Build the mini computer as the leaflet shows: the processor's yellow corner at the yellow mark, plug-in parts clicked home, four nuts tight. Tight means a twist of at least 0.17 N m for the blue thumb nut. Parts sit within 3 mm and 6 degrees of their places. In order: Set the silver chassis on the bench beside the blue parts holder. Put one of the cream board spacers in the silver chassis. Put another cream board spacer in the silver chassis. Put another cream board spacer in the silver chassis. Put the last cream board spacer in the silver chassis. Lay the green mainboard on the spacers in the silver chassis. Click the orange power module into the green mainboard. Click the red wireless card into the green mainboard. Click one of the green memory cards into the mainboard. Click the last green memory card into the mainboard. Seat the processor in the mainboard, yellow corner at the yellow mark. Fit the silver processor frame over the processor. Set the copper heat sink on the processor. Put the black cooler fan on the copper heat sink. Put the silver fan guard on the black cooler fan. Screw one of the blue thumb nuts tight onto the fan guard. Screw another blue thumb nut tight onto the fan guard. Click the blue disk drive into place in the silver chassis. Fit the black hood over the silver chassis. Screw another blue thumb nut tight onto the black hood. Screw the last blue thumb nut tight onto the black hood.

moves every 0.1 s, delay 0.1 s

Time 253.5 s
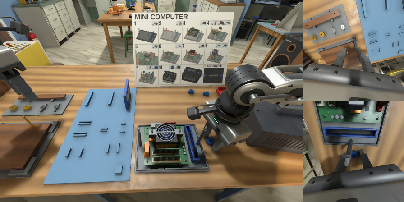C544 R541592303500600500472500596037e610526287 L412558318500600499587500452044e373511258 E494545

hold
R500500500500500500463
hold
hold
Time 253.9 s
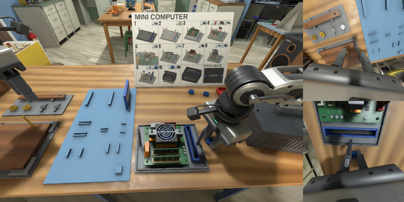C544 R541592303500600500472500596021e610526287 L412558318500600499587500452044e373511258 E494545

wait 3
R500489500
R499478500
R498466500500499500500
R497457501500496500500e498479499
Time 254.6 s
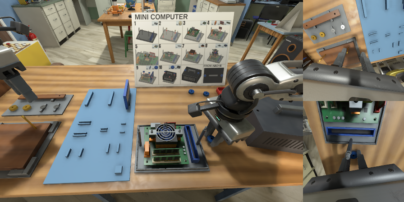C544 R540587303500600500472500596021e610525287 L412558318500600499587500452044e373511258 E494545

R494451501500490500500
R490450501500483500500
R485454500500473500500
R480461499499466500500
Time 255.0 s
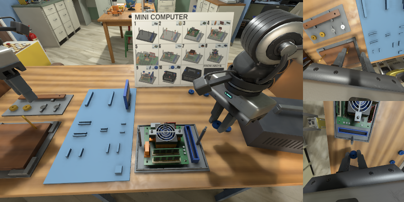C544 R538567303500600500458499591021e608516287 L412558318500600499587500452044e373511258 E494545

R478473499499462500500
R477485499500461500500e479489517
R477494499500461500500
R477498499500461500500
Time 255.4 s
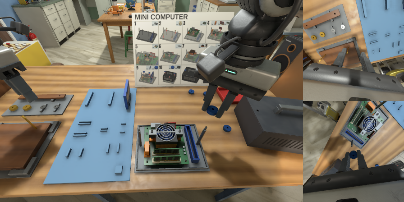C544 R529555303500600500418500557021e600510294 L412558318500600499587500452044e373511258 E494545

R478503499500461500500
R477506499500461500500
R477507499500461500500e478503516
R476506500500461501500e477502514
